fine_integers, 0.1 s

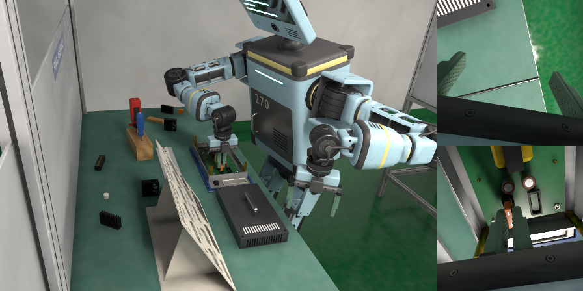R 270 -40 58, -1 0 -100, -98 21 1, 8. L 262 451 184, 1 1 -100, -74 68 0, 110. Base. Camera 925 1047 806, -45 -76 -46, -88 48 6
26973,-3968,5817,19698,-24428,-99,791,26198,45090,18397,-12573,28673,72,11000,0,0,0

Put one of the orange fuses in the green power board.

27005,-3902,5797,19704,-24432,-103,0,26192,45074,18417,-12573,28671,71,11000,1,0,0
